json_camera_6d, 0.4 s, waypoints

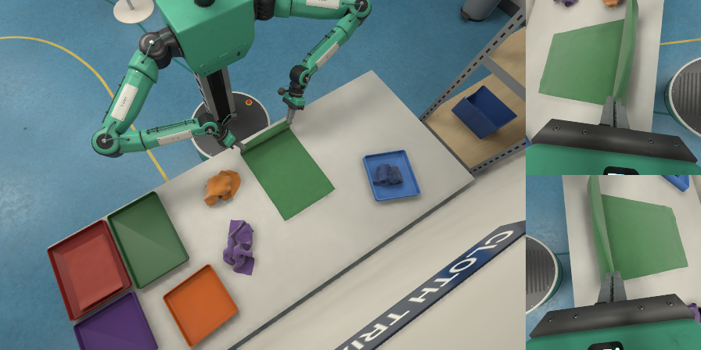R -92 -129 1274, 61 36 70, 46 56 -69, 3. L 121 -255 1318, -18 82 54, -46 -56 69, 3. Base. Camera 2015, -1 -35 -94
{"right": {"position": [-0.092, -0.129, 1.274], "rotation": [0.640, -0.747, -0.178, 0.463, 0.561, -0.687], "gripper": 0.003}, "left": {"position": [0.121, -0.255, 1.318], "rotation": [-0.866, 0.127, -0.483, -0.465, -0.558, 0.687], "gripper": 0.003}, "base": [0.000, 0.000, 0.000]}

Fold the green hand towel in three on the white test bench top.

{"right": {"position": [-0.075, -0.110, 1.244], "rotation": [0.702, -0.666, -0.252, 0.512, 0.719, -0.470], "gripper": 0.000}, "left": {"position": [0.138, -0.236, 1.289], "rotation": [-0.805, 0.210, -0.555, -0.512, -0.719, 0.470], "gripper": 0.001}, "base": [0.000, 0.000, 0.000]}
